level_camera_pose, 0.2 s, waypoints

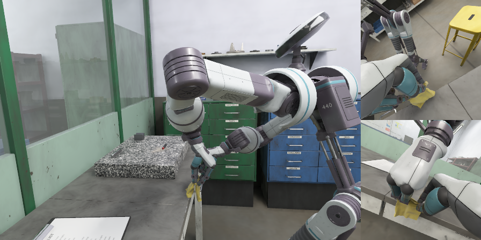R 69 493 1128, -37 92 -14, -92 -34 17, 0, tips 22 49 153, 26 69 155, 9 56 78. L 58 484 1061, -36 93 3, -92 -36 18, 0, tips 22 -47 153, 25 -67 154, 9 -56 79. Camera 1401, -1 19 98, 100 4 0
R517623532463592486408466517000t500500500i500500500m500500500 L515621515464593503408464518000t500500500i500500500m500500500

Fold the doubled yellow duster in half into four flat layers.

R515621532460591486409464523001t501514495i502487495 L512617516462592503411462524000t501490497i501509497m500501501
